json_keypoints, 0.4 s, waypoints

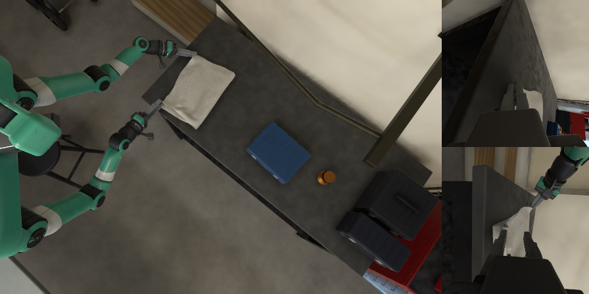R 364 221 51, 66 65 -37, 29 24 93, 30. L 561 446 21, 87 -9 -48, 47 -11 88, 3. Base. Camera 562 -224 1139, 3 18 -98, 98 -20 -1
{"right": {"points": [285.4, 142.5, 96.1, 357.2, 214.8, 27.9, 371.6, 227.0, 74.5]}, "left": {"points": [456.6, 456.2, 78.3, 566.6, 444.7, 30.5, 556.0, 447.2, 10.8]}, "base": [0.0, 0.0, 0.000]}

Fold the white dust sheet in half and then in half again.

{"right": {"points": [282.6, 144.2, 81.0, 355.0, 217.7, 14.9, 368.7, 229.3, 61.8]}, "left": {"points": [456.7, 456.6, 77.9, 566.5, 445.3, 29.6, 556.5, 447.6, 11.1]}}
